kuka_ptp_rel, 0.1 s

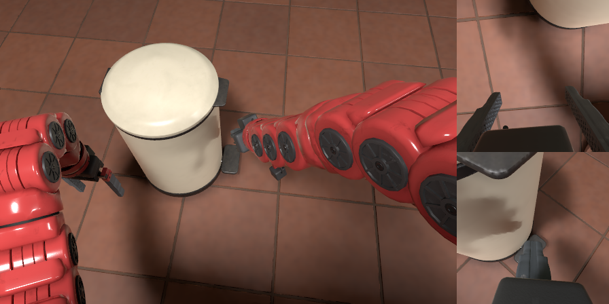R joints 15 30 -26 -15 9 3 -8, 670 82 245, 49 35 -80, 58 -81 0, 0. L joints 21 8 7 24 14 -39 -20, 499 367 228, 0 0 -100, 0 -100 0, 80. Torso joints 196. Camera 283 42 891, 46 7 -89, 13 -99 -1

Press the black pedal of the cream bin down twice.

R: PTP_REL {A1 -0.15, A2 0.00, A3 0.12, A4 -0.02, A5 -0.49, A6 0.03, A7 0.42}
L: PTP_REL {A1 0.10, A2 -0.02, A3 -0.16, A4 0.00, A5 -0.33, A6 0.02, A7 -0.14}
SET_torso({t1 -9.3})
